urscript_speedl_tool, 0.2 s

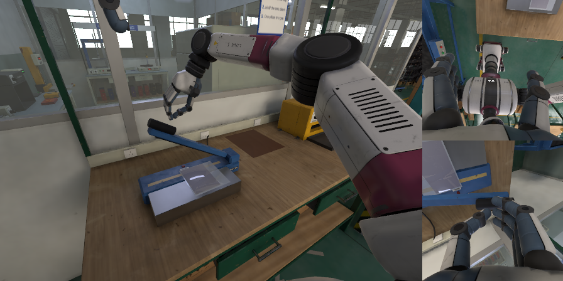R -130 200 570, -51 86 -2, -77 -47 -42, 1, tips 0 -11 145, 23 8 147, 0 7 147, -23 6 147. L -168 -29 193, 0 100 0, 87 0 48, 126, tips 0 76 145, 23 -74 147, 0 -74 147, -23 -74 147. Camera 556, 0 47 88, 100 0 0

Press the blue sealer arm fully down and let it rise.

speedl(in_tool([-0.092, 0.014, 0.048, -0.16, -0.07, 0.03]), a=5) # right
rq_move(255) # right
set_thumb([0.000, 0.013, 0.000]) # right
set_index([0.000, -0.006, 0.000]) # right
set_middle([0.000, 0.000, 0.000]) # right
set_ring([0.000, 0.000, 0.000]) # right
speedl(in_tool([0.000, 0.000, 0.000, 0.00, 0.00, 0.00]), a=5) # left
rq_move(0) # left
set_thumb([0.000, 0.000, 0.000]) # left
set_index([0.000, 0.000, 0.000]) # left
set_middle([0.000, 0.000, 0.000]) # left
set_ring([0.000, 0.000, 0.000]) # left
